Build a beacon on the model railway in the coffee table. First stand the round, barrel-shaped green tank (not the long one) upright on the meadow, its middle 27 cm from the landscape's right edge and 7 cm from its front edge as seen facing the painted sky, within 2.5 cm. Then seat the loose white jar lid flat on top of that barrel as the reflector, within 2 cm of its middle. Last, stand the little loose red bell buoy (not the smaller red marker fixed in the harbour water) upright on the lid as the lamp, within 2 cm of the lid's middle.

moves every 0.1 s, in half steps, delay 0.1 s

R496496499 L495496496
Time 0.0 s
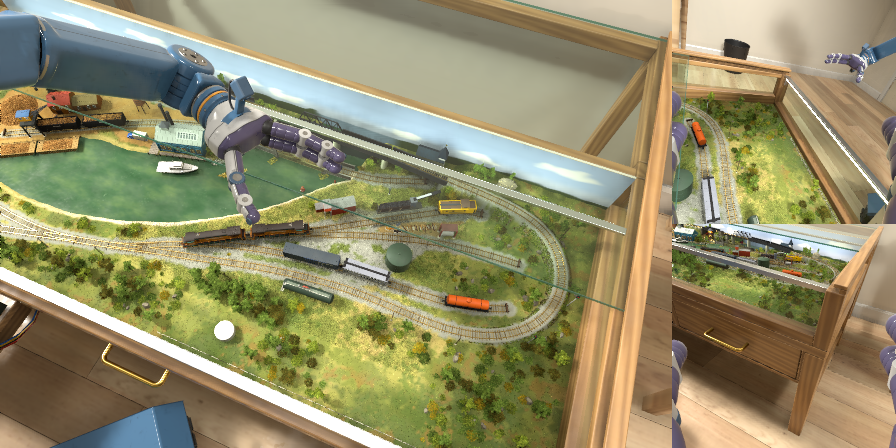C563 R555653177495522597599485508126t500425646i512574647m488574647e495586129 L490631333570508429432476431126t500575645i512426647m488426647e405573329

L496500499498496506500
L498506496496494515500
L501512490494492523500
L503516487491488529500
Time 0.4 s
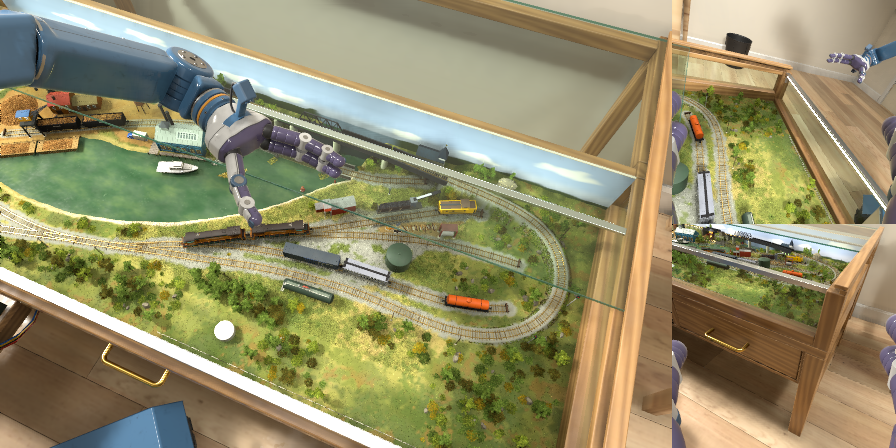C563 R556653176495522597599486508126t500425646i512574647m488574647e495586129 L490633333571512431437467430126t500575645i512426647m488426647e403571329

R494496498 L503518487490486534500
L502518486492486535500
L503520484493484536500
L504520485496484536500
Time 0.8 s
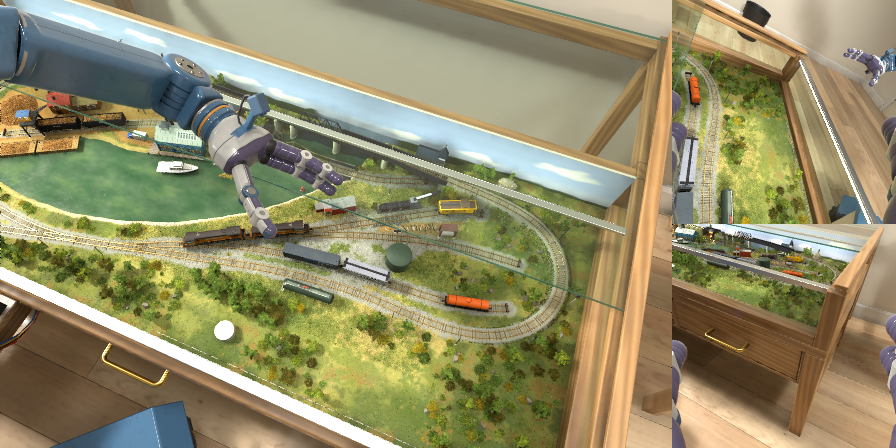C563 R555653176495522597599486508126t500425646i512574647m488574647e495586128 L492638330573525437455449427126t500575645i512426647m488426647e400567329

L506522484498484537500
L506522484499484536500
L507522485502482535500
L509522486507482535500t500499500i500501500m500501500
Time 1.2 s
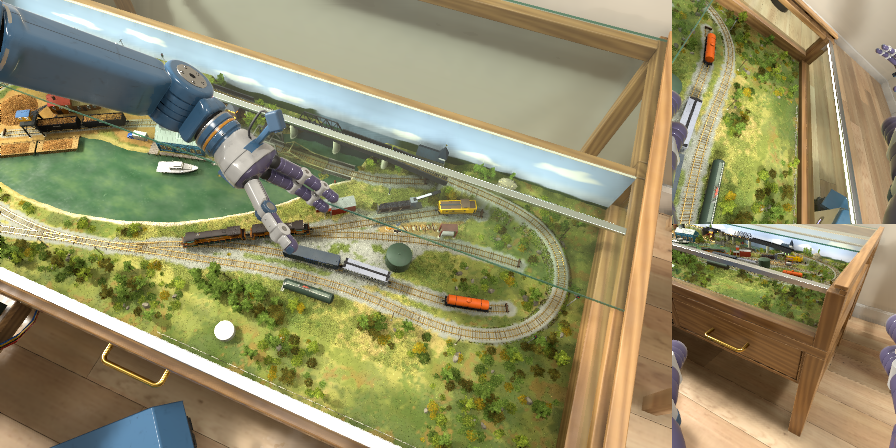C563 R555653176495522597599486508126t500425646i512574647m488574647e495586128 L494644327571543445478439424126t500575645i512426647m488426647e400562327

L509522486510482535500t500497501i500502501m500502501
L510522485514482533500t500492503i500506502m500506502
L512522486516482531500t500497501i500502501m500502501
L512522489520484529500t500494502i500505502m500505502
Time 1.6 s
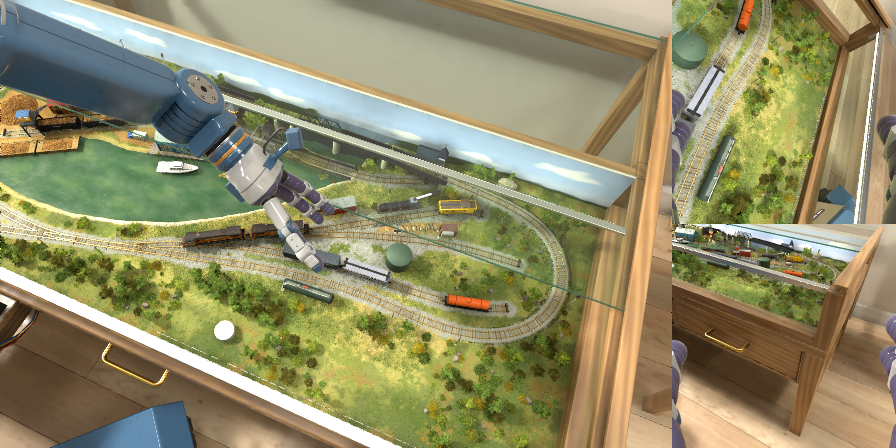C563 R555653176495522597599486508126t500425646i512574647m488574647e495586128 L497650324565564459502444417123t500570647i512430648m488430648e404555322

L513522490524484528500t500500498i500502499m500502499
L513522490526484525500t500500498
L515524489529484522500t500500498
L518524491530484517500t500497499i500502499m500502499
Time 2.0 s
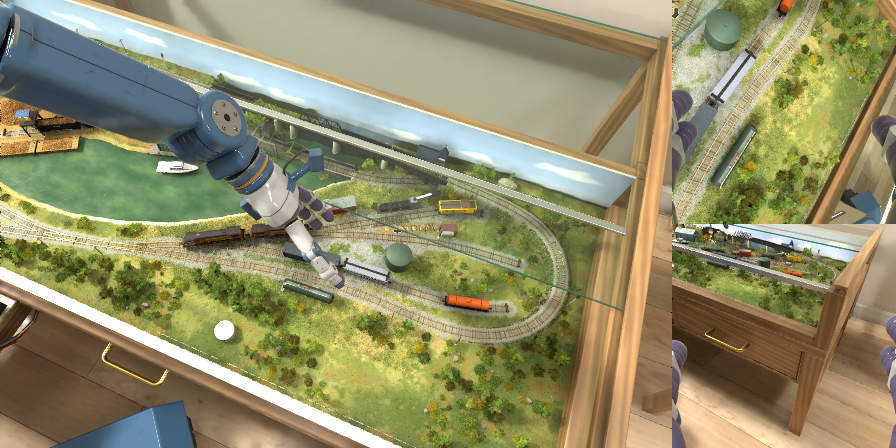C563 R555653176495522597599486508126t500425646i512574647m488574647e495586128 L501655323555581479521462410119t500569646i512432647m488432647e414549312

L518524491532484514500i500503499m500503499
L519526493534484513500t500496500i500505500m500505500
L516524493530484507500t500497500i500504500m500504500
L512520495524488502500t500497500i500505500m500505500
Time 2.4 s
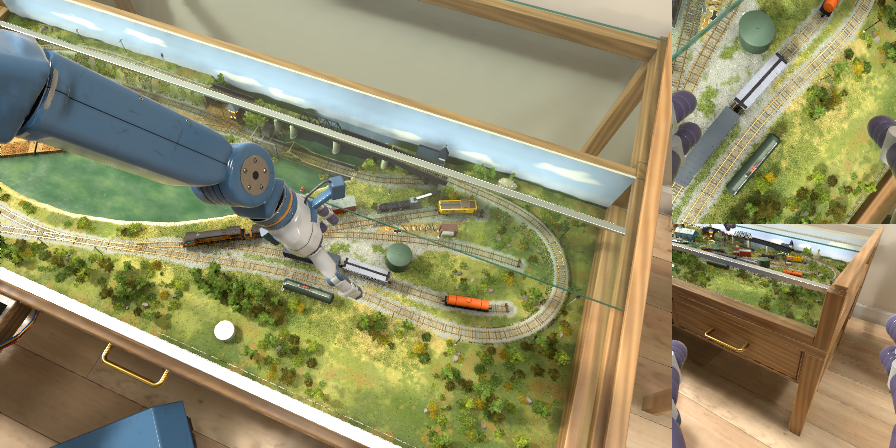C563 R555653176495522597599486508126t500425646i512574647m488574647e495586128 L505661322548587504534485407110t500564646i512437647m488437647e425546300

R496496499 L508518496520490501500t500498500i500504500m500504500
L510516498518490497500t500494500i500504500m500504500
L511516493515492494500t500491500i500504500m500504500
L504516493511494496500t500498500i500504500m500504500
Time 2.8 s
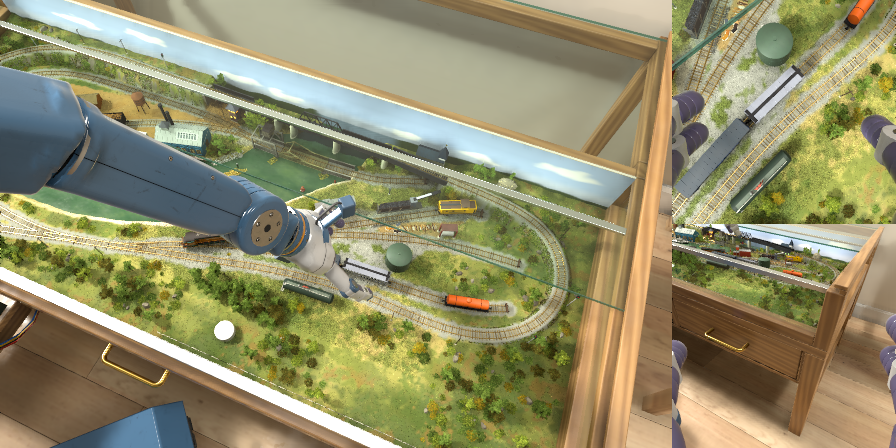C563 R555653176495522597599486508126t500425646i512574647m488574647e495586128 L508664322549585519540497409099t500558646i512442647m488442647e432548292

L498516496510494498500t500499500i500504500m500504500
L500514500511492496500t500499500i500504500m500504500
L504512498511494496500
L504512498511494496500i500501500m500501500
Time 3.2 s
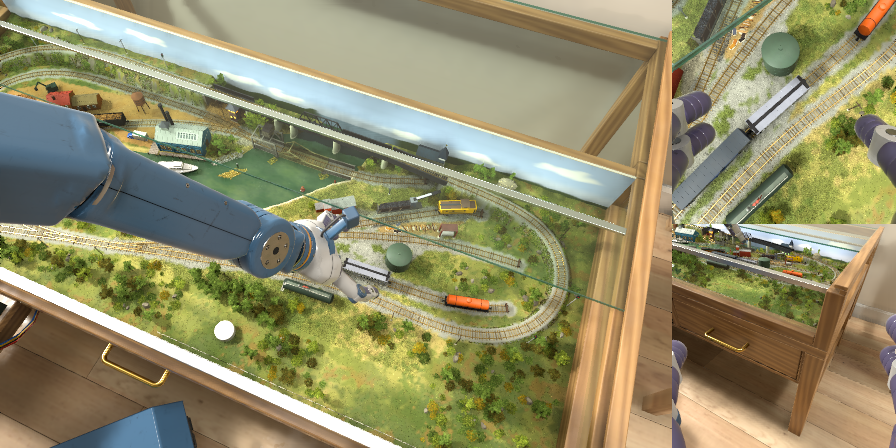C563 R555653176495522597599486508126t500425646i512574647m488574647e495586128 L510667323549583527545503411092t500556646i512446647m488446647e436550289

L509514502513490490500t500494500i500505500m500505500
L519522505517486480500t500496500i500506500m500506500
L528526507517484473500t500490500i500511500m500511500
L529526509514482468500t500491500i500506500m500506500
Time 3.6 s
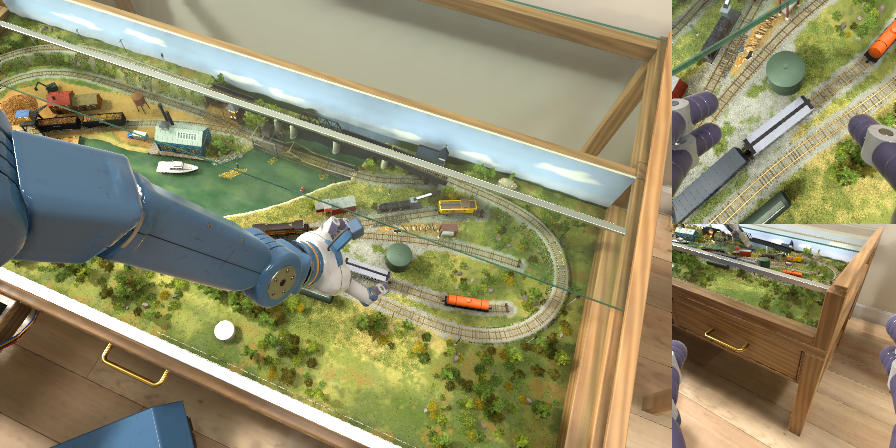C563 R555653176495522597599486508126t500425646i512574647m488574647e495586128 L515671324555573540553506415081t500550646i512452647m488452647e442557284

L522520508510486469500t500492500i500505500m500505500
L513514506506490477500t500494500i500505500m500505500
L507506504503494484500i500505500m500505500
Li500507500m500507500
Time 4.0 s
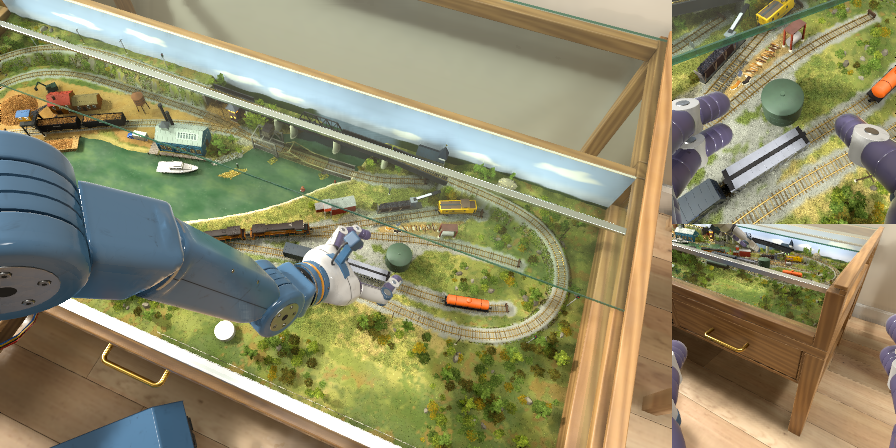C563 R555653176495522597599486508126t500425646i512574647m488574647e495586128 L519674326563561548560500420065t500541646i512459647m488459647e446565283

L497498500t500491499i500511499m500511499
Lt500496500i500503500m500503500
Lt500501500i500497500m500497500
hold
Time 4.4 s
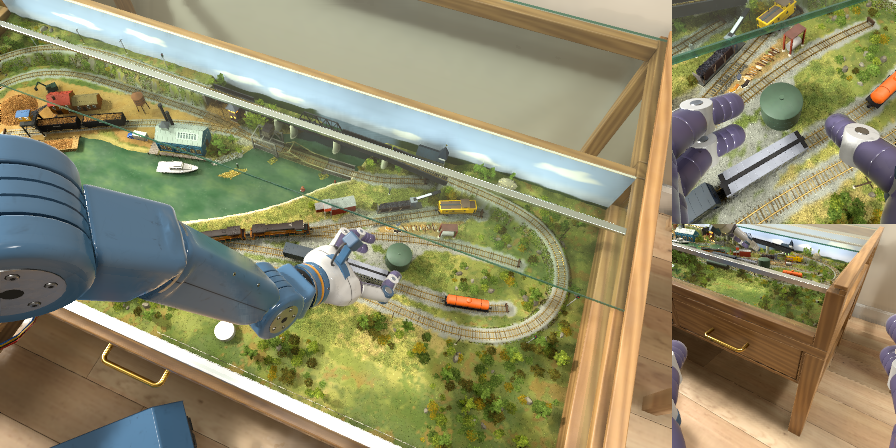C563 R555653176495522597599486508126t500425646i512574647m488574647e495586128 L519674326564560548560500420055t500537646i512465647m488465647e446565283

hold
L496496499
hold
L496496499
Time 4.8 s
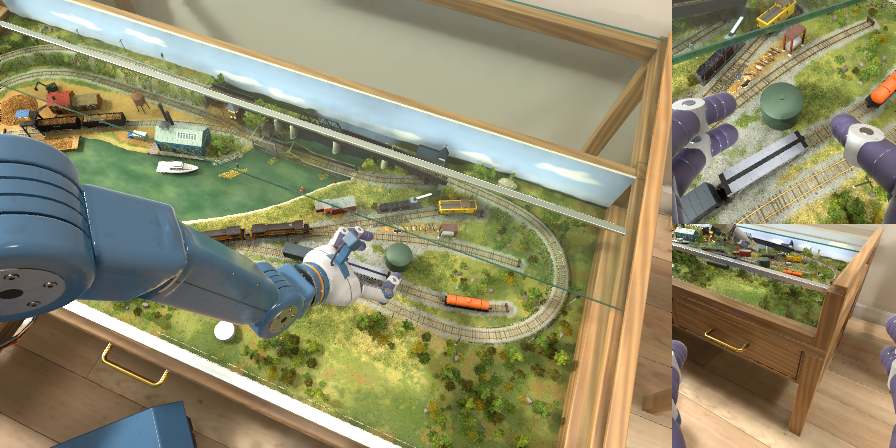C563 R555653176495522597599486508126t500425646i512574647m488574647e495586128 L519674326564560548560500420062t500540646i512461647m488461646e446565283

hold
hold
L509514511
L523532519
L528542523
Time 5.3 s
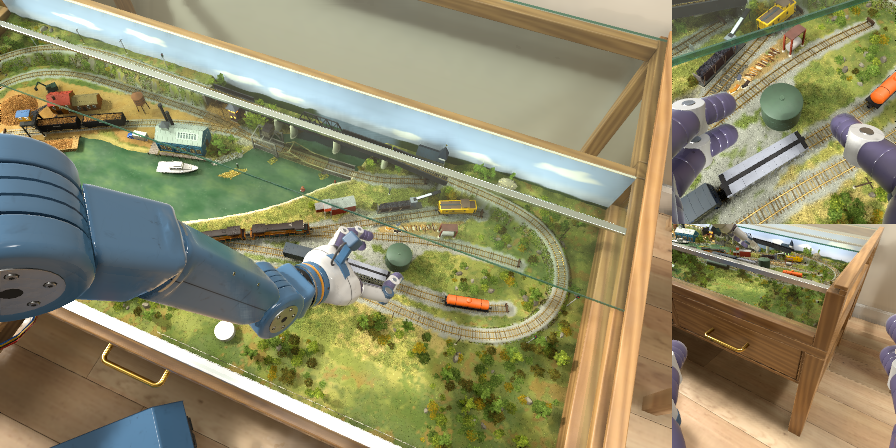C563 R555653176495522597599486508126t500425646i512574647m488574647e495586128 L521676327564560548560500420062t500540646i512461646m488461646e447569284

L528542523
L521536518
L517534514
L511526512
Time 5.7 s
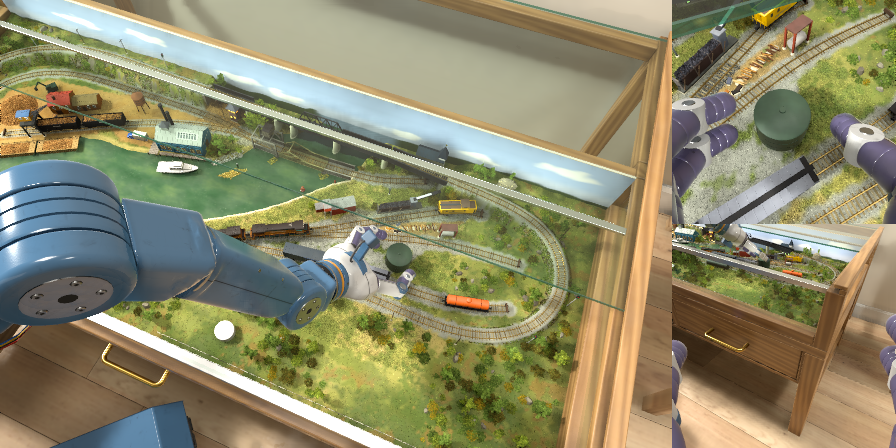C563 R555653176495522597599486508126t500425646i512574647m488574647e495586128 L527685332564560548560500420062t500540646i512461646m488461646e449580287

L506518508
L502508504
hold
hold
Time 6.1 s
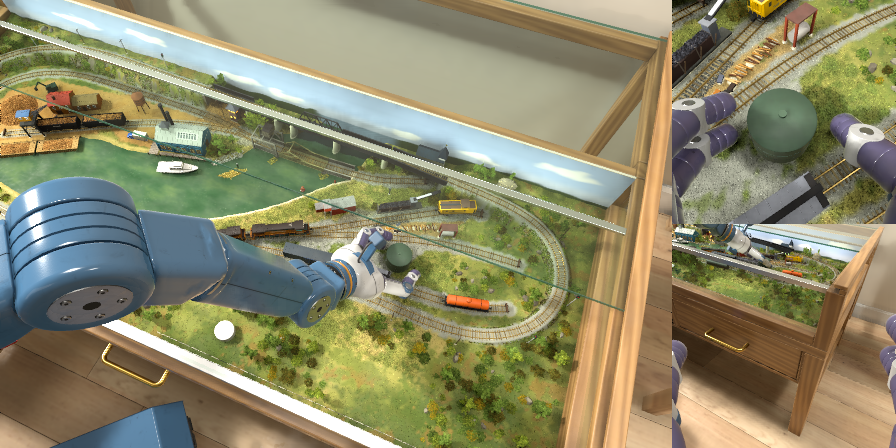C563 R555653176495522597599486508126t500425646i512574647m488574647e495586128 L529689333564560548560500420062t500540646i512461646m488461646e449583287

Lt500494500i500506500m500506500
Lt500488500i500512500m500512500
Lt500488500i500512500m500512500
Lt500488500i500512500m500512500
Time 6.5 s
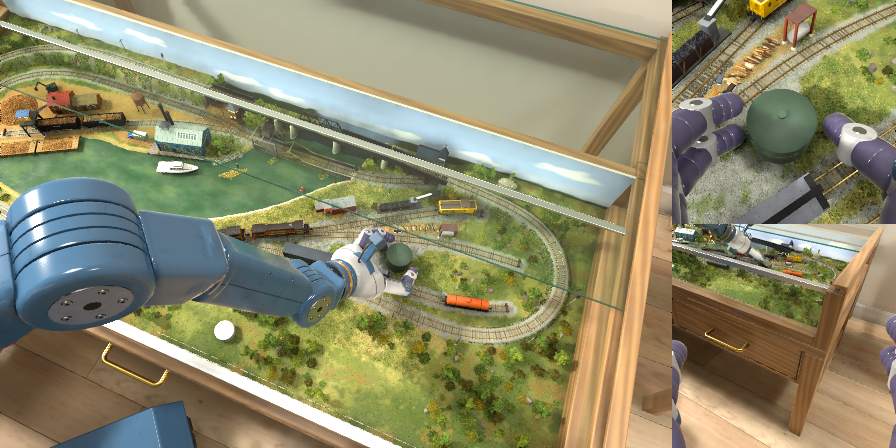C563 R555653176495522597599486508126t500425646i512574647m488574647e495586128 L529689333564560548560500420043t500530646i512470647m488470647e449583287

Lt500497499i500502499m500502499
Lt500494498i500503499m500504499
Lt500490497i500506498m500506498
Lm500507498
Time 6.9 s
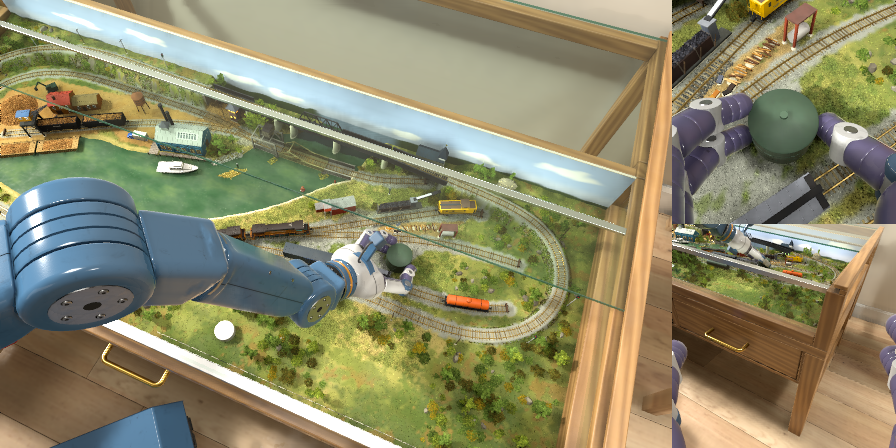C563 R555653176495522597599486508126t500425646i512574647m488574647e495586128 L529689333564560548560500420039t500528645i512472646m488472646e449583287

L496494499t500490497i500508498m500508498
L494480498
L492462491
L487444478
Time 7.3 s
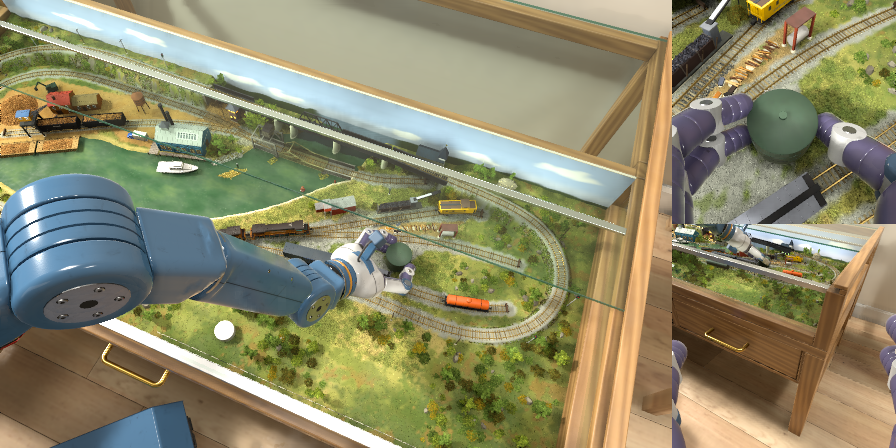C563 R555653176495522597599486508126t500425646i512574647m488574647e495586128 L528685332564560548560500420038t500527645i512472646m488472646e449580287

L483438467
L483448465
L484466469
L490484481
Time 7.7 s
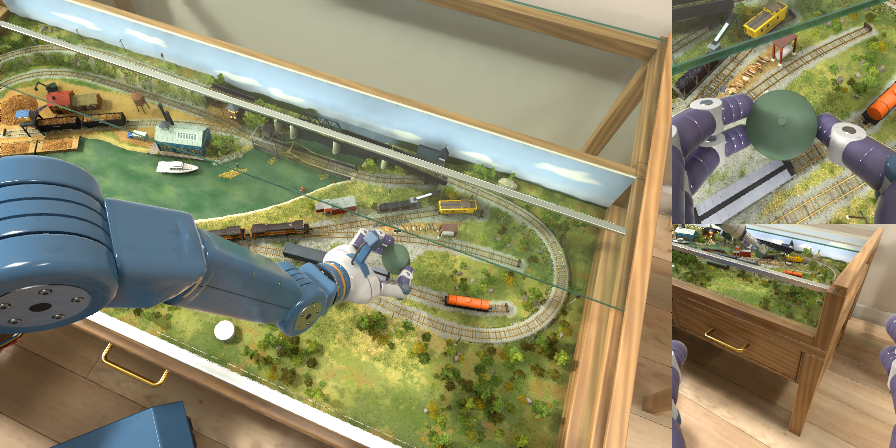C563 R555653176495522597599486508126t500425646i512574647m488574647e495586128 L525675326564560548560500420038t500527645i512472646m488472646e448568282

L494494495
hold
hold
L494498485500510503500
L493498471499518504500
